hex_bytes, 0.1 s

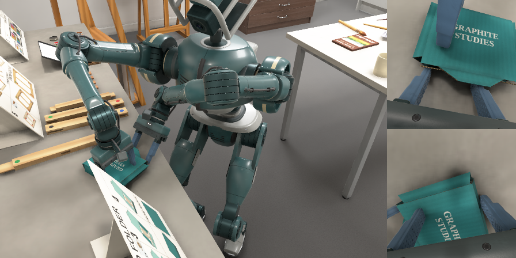R -220 726 757, 9 99 9, -67 13 -73, 89. L -174 743 850, -41 74 -54, -80 -1 60, 64. Base. Camera 761, 0 60 80, 100 0 0

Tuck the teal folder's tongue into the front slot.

8008008008008008002FC7E57D27D06B46FA96F69D800800800
